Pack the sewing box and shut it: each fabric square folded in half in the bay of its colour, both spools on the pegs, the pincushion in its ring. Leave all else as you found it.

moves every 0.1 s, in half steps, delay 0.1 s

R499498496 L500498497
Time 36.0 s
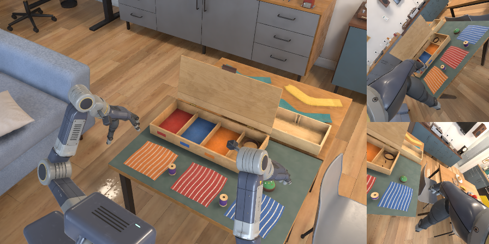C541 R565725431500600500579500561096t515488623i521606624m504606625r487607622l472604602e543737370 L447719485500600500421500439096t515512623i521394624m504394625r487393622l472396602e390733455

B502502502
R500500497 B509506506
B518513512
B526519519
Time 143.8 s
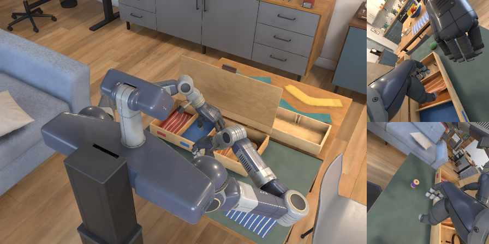C541 R520766496498600502428497569055t515512625i521582626m504582626r487582622l472585609e584740420 L528761534504600508411500545056t515489624i521418626m504418625r487418621l472415609e428722545

R540502451e493510431 L546506442497502499500e552500495
R538502452e489508431 L548506441496502500500e557500492
R539504449e483508430 L551506439496504500500e560500490
R539506446e479510426 L550508437e561500487
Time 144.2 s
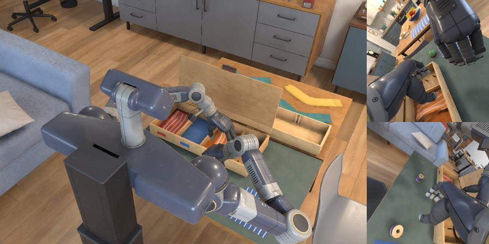C541 R529766486498600502428497569056t515512625i521582626m504582626r487582622l472585609e582742404 L539762521504600506411501546056t515489624i521418626m504418625r487418621l472415609e440722544

R543508444e474510426 L548508438497502499500e560500483
R543510449e470508431 L548510438496502500500e559502481
R542510451e468506440 L547510439496502500500e559502477
R542512451e469506444 L546512442497504499500
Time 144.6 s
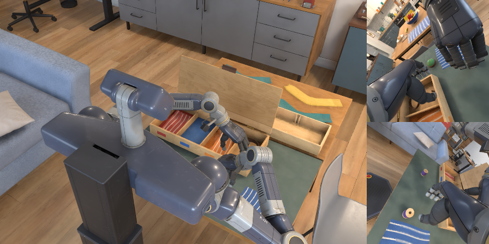C541 R539768474498600502428497569056t515511625i521582626m504582626r487582622l472585609e576744387 L551765508503600503412501548056t515489624i521418626m504418625r487418621l472415609e453721540

R541512452e467504448 L544514443
R541510452e468502454 L544514443498502501500
R541510452e469500458 L544516446497502499500
R536512456e469502463 L542520447497502499500
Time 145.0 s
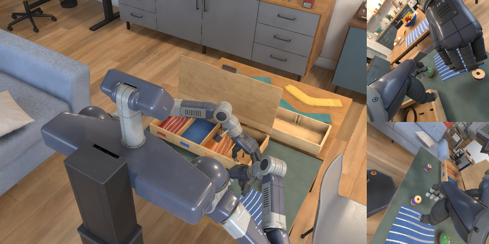C541 R549771464498600502428497569056t515511625i521582626m504582626r487582622l472585609e568745375 L561768495502600501413501550056t515489624i521418626m504418625r487418621l472415609e466722534

R532512458e471502469 L543520449
R527514461e474502474 L542520451
R525520465e474504478 L539524454
R523534466e471508481 L539532454
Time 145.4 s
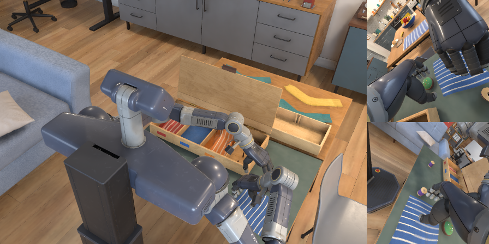C541 R556774454498600502428497569056t515511625i521582626m504582626r487582622l472585609e561746367 L571772484501600500414501551056t515489624i521418626m504418625r487418621l472415609e476723526

R522544467 L537542455
R515546476 L529546464
R509546487e491490487 L520546475
R503544493e519438474 L513548482
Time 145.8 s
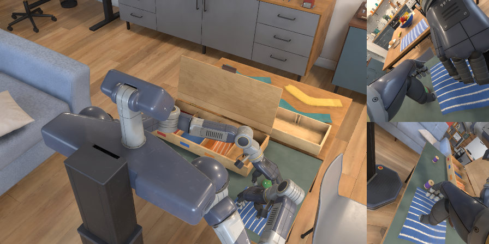C541 R562784447498600502428497569056t515511625i521582626m504582626r487582622l472585609e554749363 L580783474501600500414501551056t515489624i521418626m504418625r487418621l472415609e485727516

R501542494e522440479 L505548490
R501536497e507480493 L498544494
R498526501e498506501 L496534498
R498516501e498508501 L497522499
